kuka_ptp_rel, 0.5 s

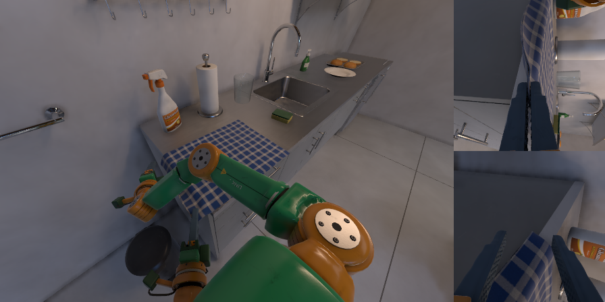R joints 85 1 -123 72 31 -77 -149, 553 -89 907, 82 -32 -47, 44 -18 88, 55. L joints 13 16 -86 119 -50 -59 -23, 312 -111 916, 79 -57 -23, 21 -11 97, 3. Torso joints 797. Head -42 45. Camera 113 -55 1369, 52 -47 -71, -67 -74 0

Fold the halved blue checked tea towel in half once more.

R: PTP_REL {A1 -6.32, A2 -7.80, A3 -0.66, A4 -22.98, A5 2.95, A6 4.95, A7 -8.96}
R: GRIP(79.9)
L: PTP_REL {A1 -0.03, A2 0.06, A3 -0.02, A4 0.09, A5 -0.03, A6 -0.03, A7 -0.03}
L: GRIP(3.3)
